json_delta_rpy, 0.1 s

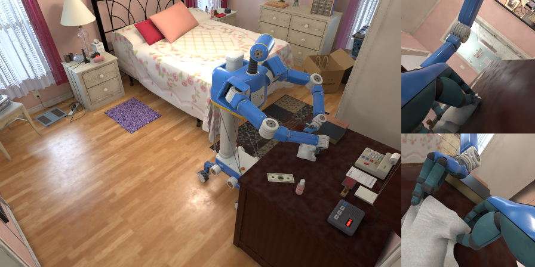R 628 32 865, -11 10 -99, -2 99 10, 28, tips 15 26 124, 21 69 126, 5 68 125. L 515 21 864, 11 -65 -75, 2 76 -65, 0, tips 13 -39 125, 17 -52 126, 6 -45 62. Base. Camera 1011 -1387 2121, -55 51 -66, 69 72 -2

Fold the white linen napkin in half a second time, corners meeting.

{"right": {"position": {"x": 0.0, "y": -0.6, "z": 6.6}}}
